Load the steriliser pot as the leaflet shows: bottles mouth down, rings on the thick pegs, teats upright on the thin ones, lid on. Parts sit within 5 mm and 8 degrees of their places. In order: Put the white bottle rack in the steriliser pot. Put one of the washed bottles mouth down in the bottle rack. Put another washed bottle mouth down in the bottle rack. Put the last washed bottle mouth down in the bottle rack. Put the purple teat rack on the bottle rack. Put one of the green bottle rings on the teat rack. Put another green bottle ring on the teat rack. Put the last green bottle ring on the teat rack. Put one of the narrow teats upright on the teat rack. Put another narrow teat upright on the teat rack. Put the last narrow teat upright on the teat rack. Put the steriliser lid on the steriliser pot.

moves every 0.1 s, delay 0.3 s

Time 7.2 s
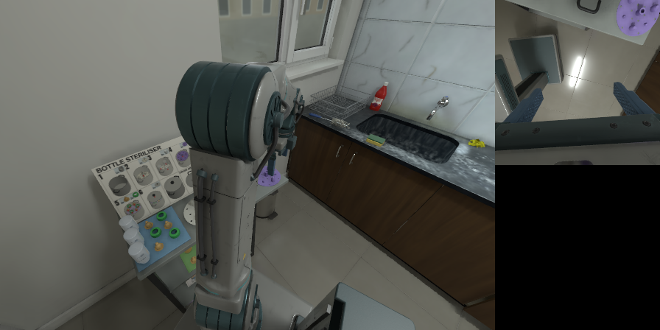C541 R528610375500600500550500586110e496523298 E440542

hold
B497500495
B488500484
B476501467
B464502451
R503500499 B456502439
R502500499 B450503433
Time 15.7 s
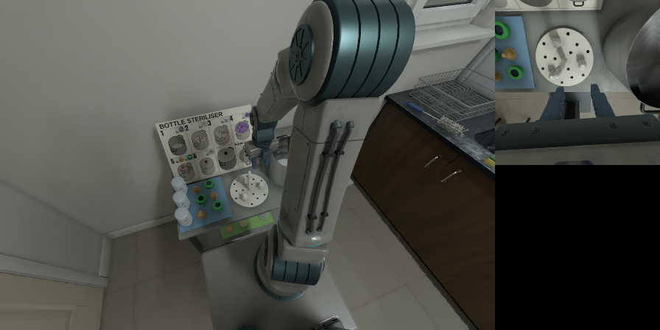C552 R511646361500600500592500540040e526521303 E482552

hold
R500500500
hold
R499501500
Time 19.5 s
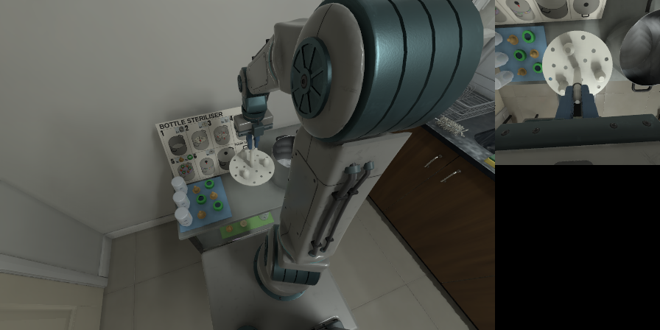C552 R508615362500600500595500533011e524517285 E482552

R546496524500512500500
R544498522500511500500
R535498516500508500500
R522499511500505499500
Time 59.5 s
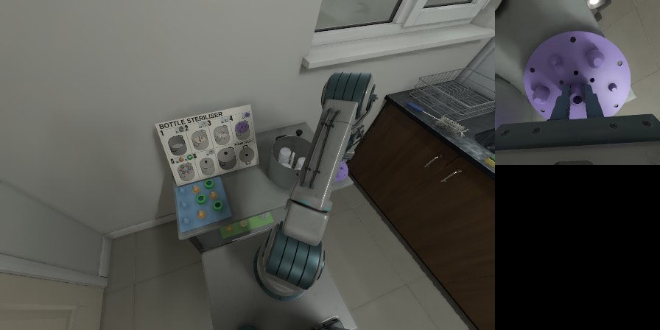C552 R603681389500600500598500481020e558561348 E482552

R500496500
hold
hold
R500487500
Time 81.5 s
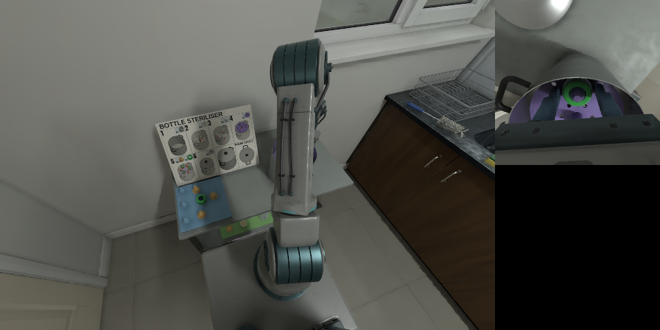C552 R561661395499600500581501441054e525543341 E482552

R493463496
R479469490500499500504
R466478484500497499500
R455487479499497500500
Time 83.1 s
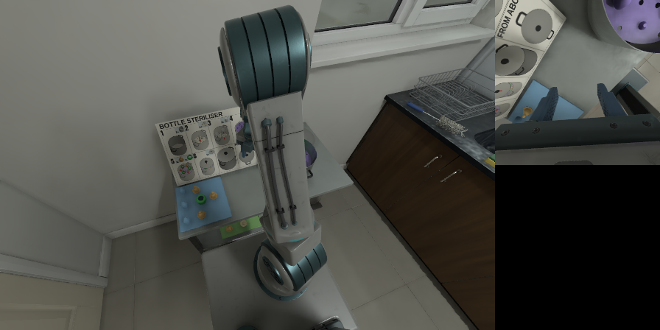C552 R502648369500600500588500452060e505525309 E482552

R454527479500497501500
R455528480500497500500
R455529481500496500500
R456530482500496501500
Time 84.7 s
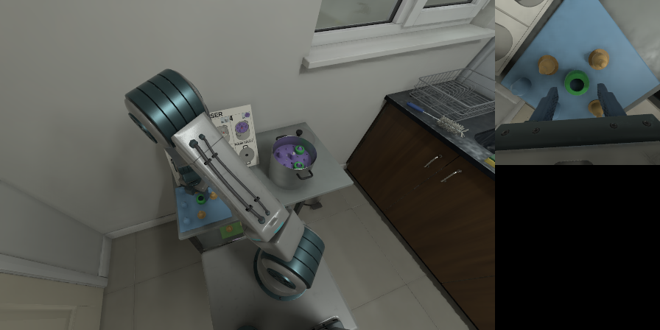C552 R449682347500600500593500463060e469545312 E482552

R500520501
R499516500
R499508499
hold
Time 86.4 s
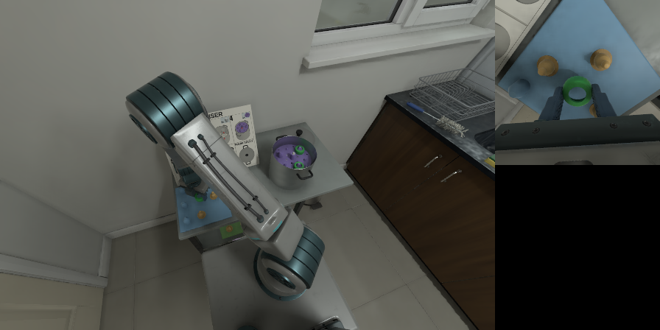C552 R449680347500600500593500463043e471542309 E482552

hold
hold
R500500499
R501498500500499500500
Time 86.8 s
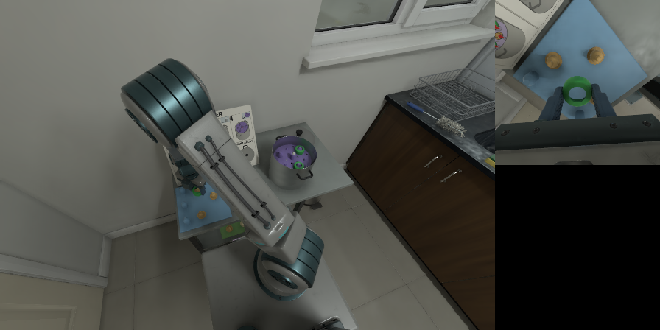C552 R449671347500600500593500463043e473539306 E482552

R506490503500495500500
R513482507500490500500
R522477512500485500500
R531476515500482500500
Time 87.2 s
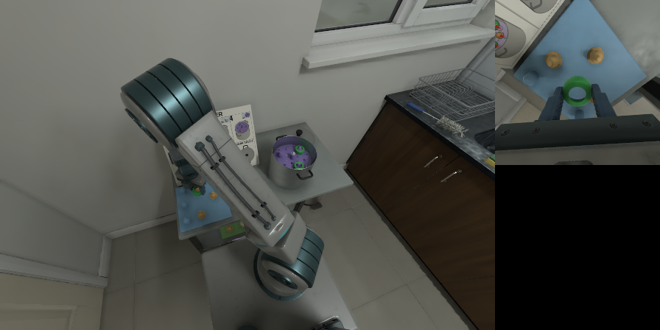C552 R449671347500600500594500465043e473539306 E482552

R536476516500481500500
R539478516500481500500
R539480516500481499500
R538482517500481499500
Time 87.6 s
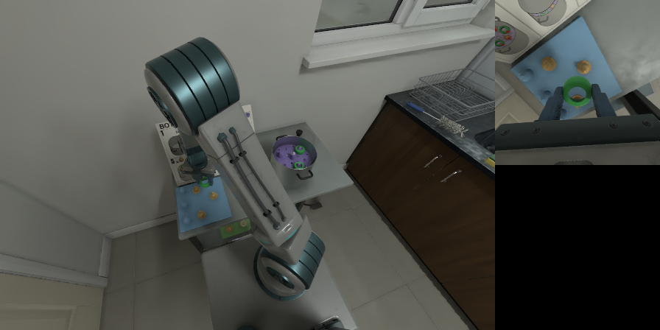C552 R462660353499600500600501491043e487531307 E482552

R538482518500481500500
R539483518500481500500
R540484518500481500500
R538486519500481499500
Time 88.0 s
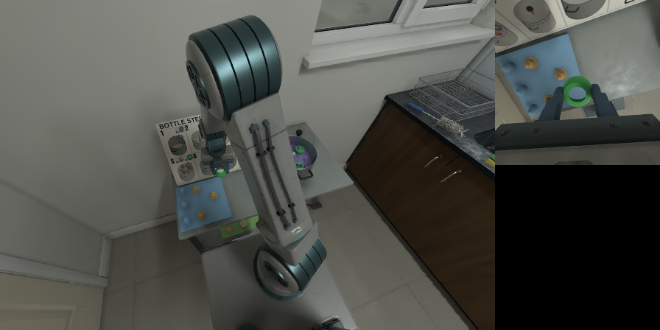C552 R476653359500600500599500516043e496527307 E482552

R538486518500480499500
R538486516500480500500
R540485516500481500500
R541485517500481500500
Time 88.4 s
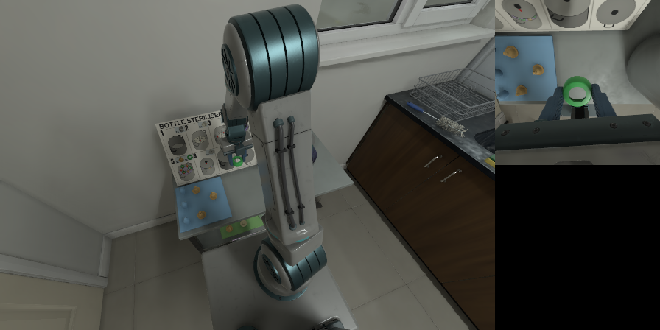C552 R495645368500600500589500546043e509524308 E482552

R541488517500481499500
R542490517501481499500
R543494518500481500500e511503510
R543497520500480500500
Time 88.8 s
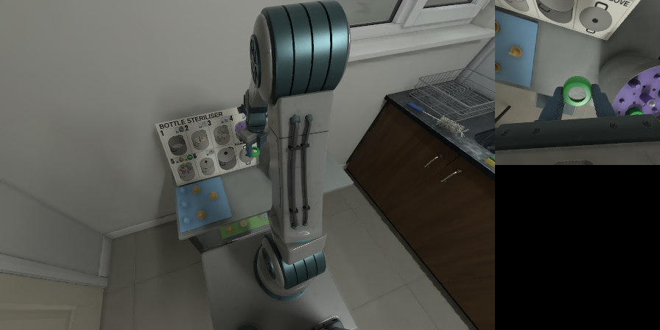C552 R512639375500600500572501569043e516523309 E482552

R541504519500481500500
R538510517500482500500
R529520512500482500500
R518529508501484499500
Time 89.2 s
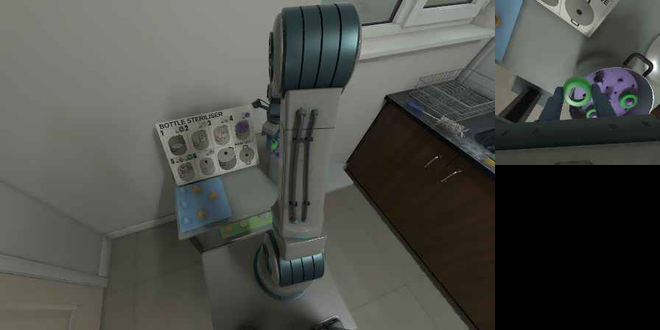C552 R530638383499600500550501587043e522525314 E482552

R508533504501490499500
R502533502501495500500
R499529501
R499524500500500500500
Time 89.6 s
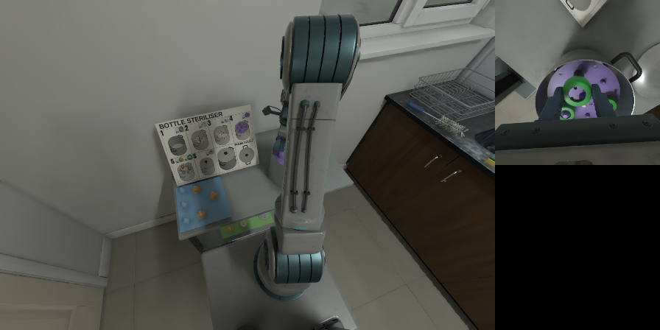C552 R538647387500600500531500595043e525529322 E482552

R499517500
R499513500
hold
R500502500
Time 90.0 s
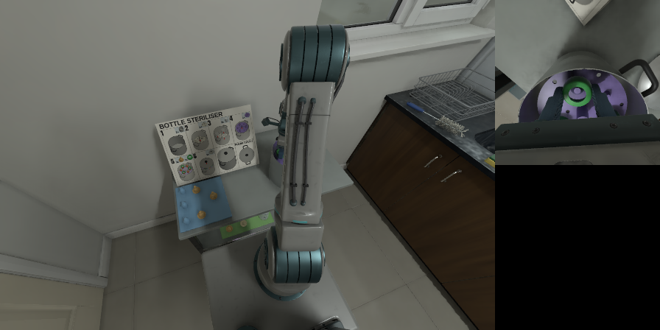C552 R538660387500600500528500596043e527535331 E482552

hold
hold
R501500500500500500514
R501500500500500500512
hold
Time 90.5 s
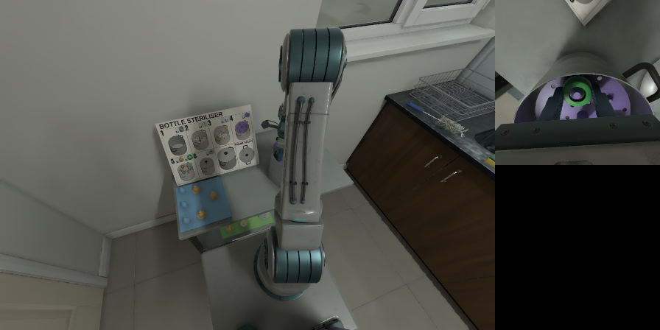C552 R538661388500600500528500596043e527536332 E482552

R499491500
R500478500
R499468499
R497464498500502500497
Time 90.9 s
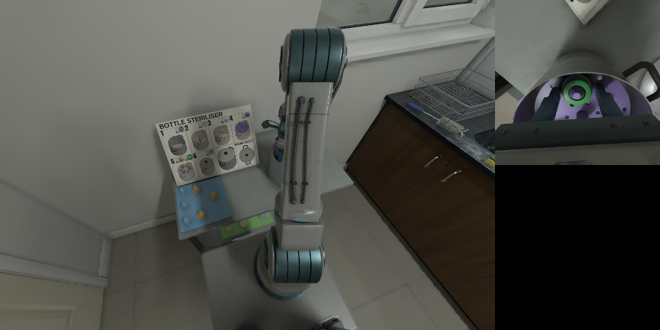C552 R538661387500600500528500596055e527535331 E482552

R487470495500505500500
R474480489500508500497
R461491483500510500500
R453499479500512500497
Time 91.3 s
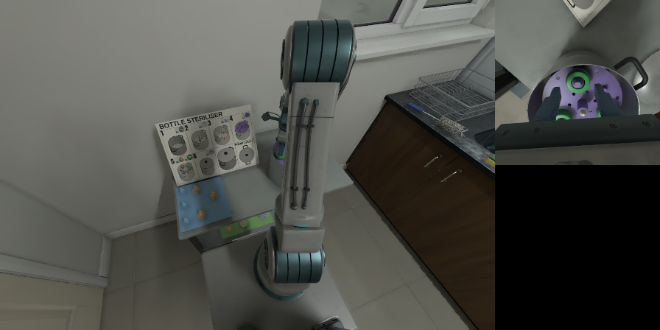C552 R538650387500600500529500596052e526530324 E482552

R451505477499513500500
R452508477499513500497
R453513478500513500500
R453518477500513500500e476502497
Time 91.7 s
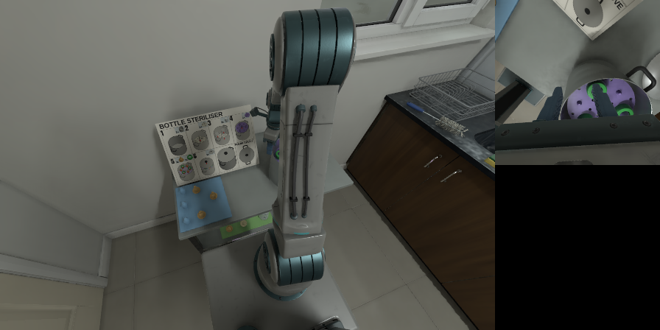C552 R523644381500600501543499590046e520526316 E482552

R454522477500513501500e474505500
R454524477500513501500
R456527479500513500500
R457528481500513500500
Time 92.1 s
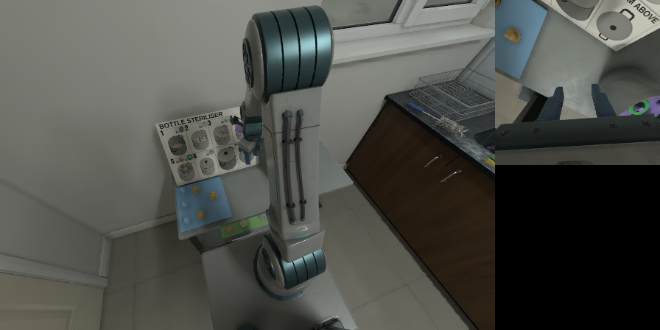C552 R500651370500600500561500579043e508526313 E482552

R458530482499513501500
R459531481500513501500
R461531482500512500500
R463530484500511500500
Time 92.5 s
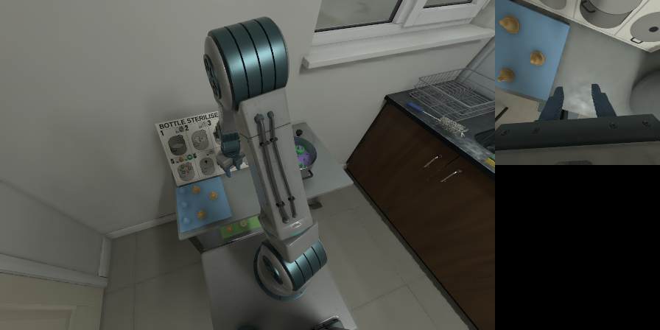C552 R481663361500600500576500565043e495531316 E482552

R471524488500509500500
R482515491500506501500
R491506495
hold
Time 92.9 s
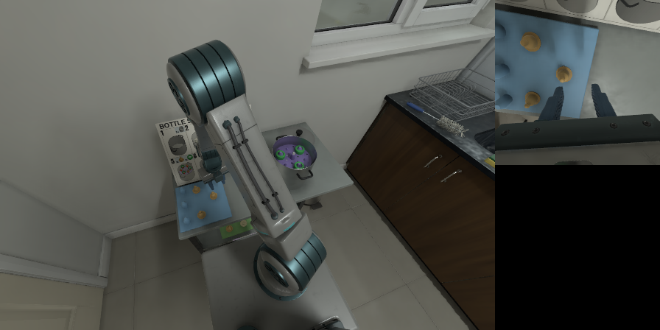C552 R465676354500600500586500551043e481540317 E482552

R499500500500500500500
hold
hold
R501510500
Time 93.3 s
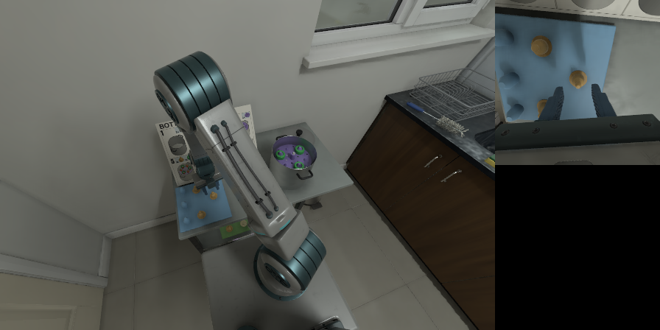C552 R462678352500600500588500548043e479541318 E482552

R501524500
R501528500
R501522501
R501513500
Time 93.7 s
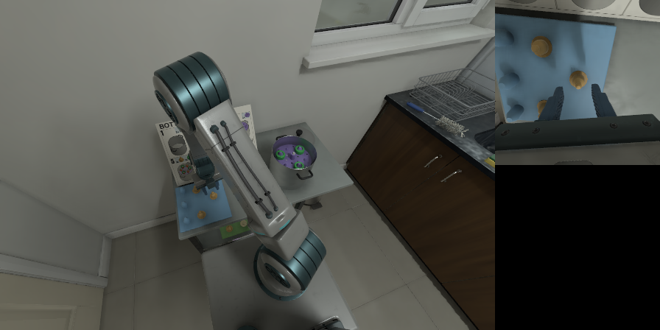C552 R461680352500600500588500548043e478542319 E482552

hold
hold
R500499499500500500468
hold
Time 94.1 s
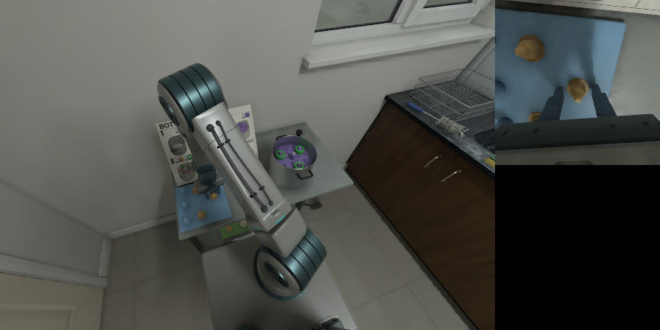C552 R462689352500600500588500548043e475548325 E482552

R500500500
hold
hold
R500493500
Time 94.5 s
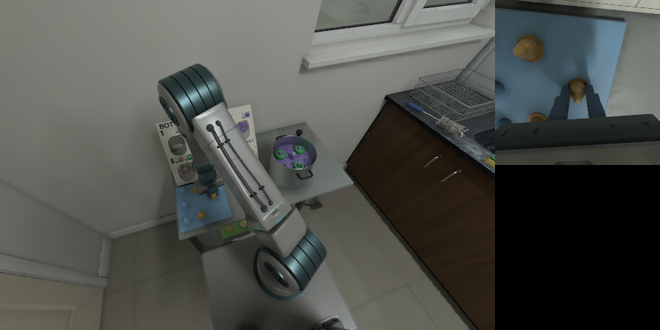C552 R462690352500600500588500548023e475548325 E482552

R499482501
R499470501
R500462500
R500464499
R501473499
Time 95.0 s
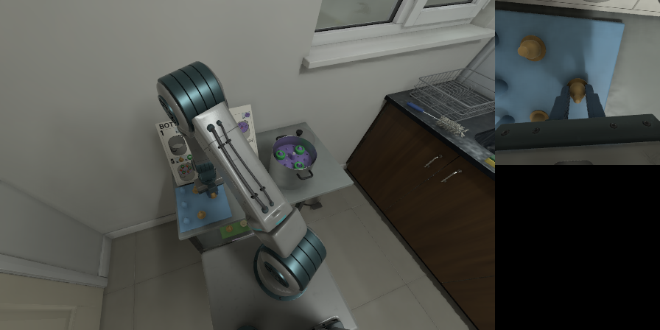C552 R462686352500600500588500548023e477546323 E482552

R501486500
R500495500
hold
hold
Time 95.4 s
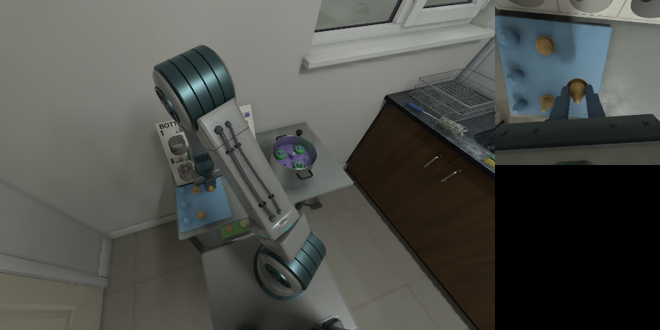C552 R462672352500600500588500548023e482537314 E482552

R508491502500503500500
R517480505500506500500
R533473508500509500500
R545472511500511500500
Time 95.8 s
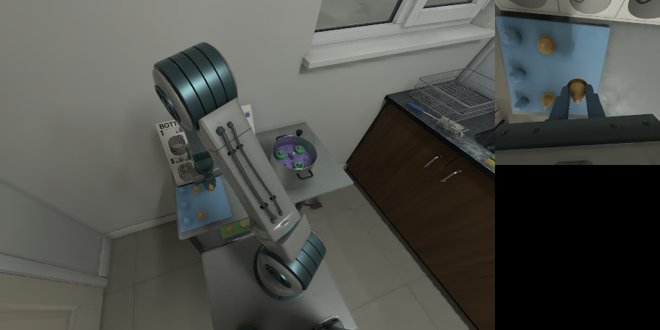C552 R462670352500600500588500548023e483535312 E482552

R551474512500513500500
R552477512500513500500e526487491
R552479513500512500500
R552480513500512499500
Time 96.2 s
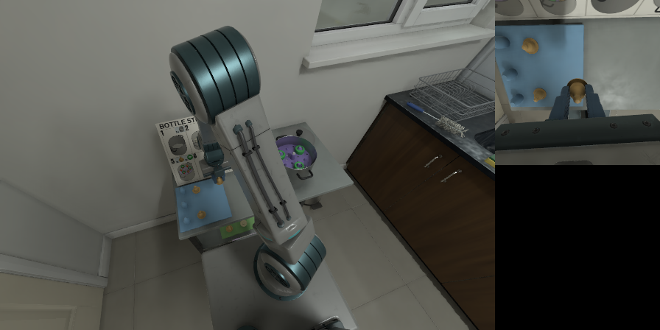C552 R474661355500600500593500537023e492529309 E482552

R552480516500513499500
R551481517499513499500
R552483518499512500500
R554486516500512500500
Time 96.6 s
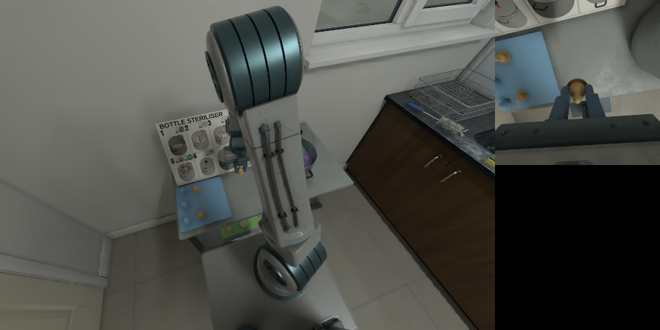C552 R496651361499600500598501519023e504524305 E482552

R555488515500512500500
R553492514500512499500
R547500514500511499500
R538509511500509499500
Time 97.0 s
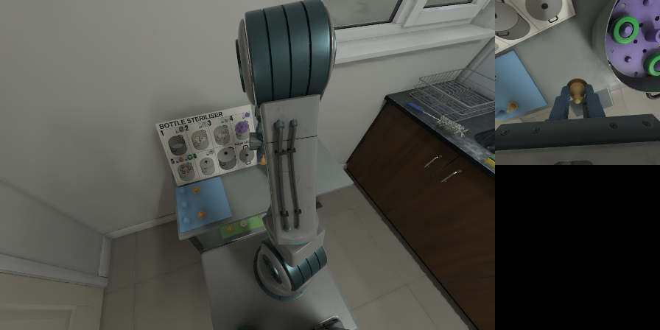C552 R522643368499600500600501498023e513523307 E482552

R524522507500507500500
R511531504501504500500
R504534501
R501530500
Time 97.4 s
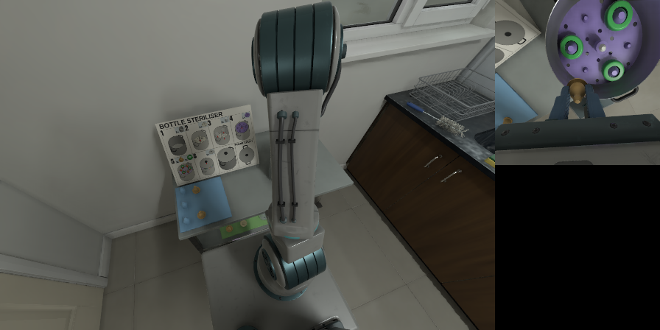C552 R539644373500600499599500484023e516525313 E482552

R501522500500501500500
R500514500
R500507500e497504506
R500502500
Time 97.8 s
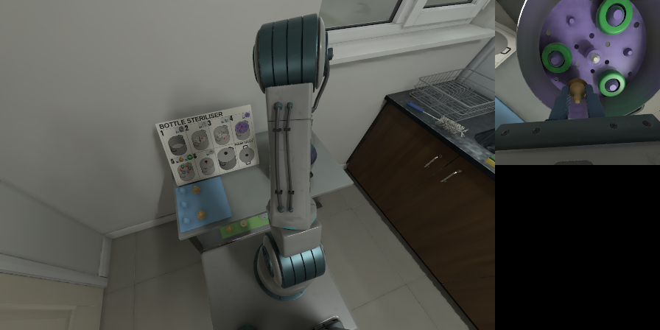C552 R542658374500600500598500481023e516532325 E482552

hold
hold
R500500500500500500514
R500500500500500500511
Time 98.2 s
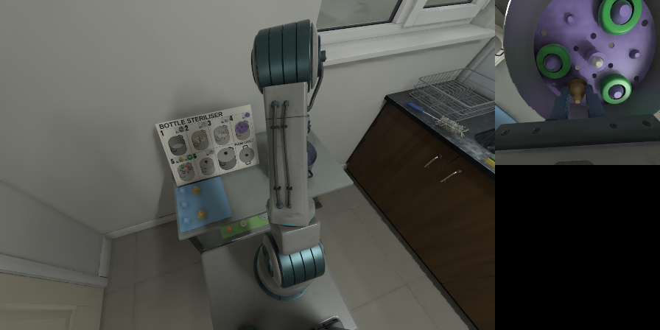C552 R542661374500600500598500480023e516533327 E482552

hold
hold
R500498500
R500487499
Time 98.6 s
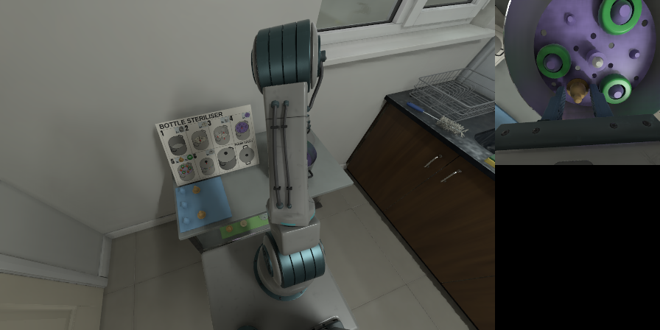C552 R542661374500600500598500480034e516533327 E482552

R499475499
R497467498
R493467498500499500505
R480475497
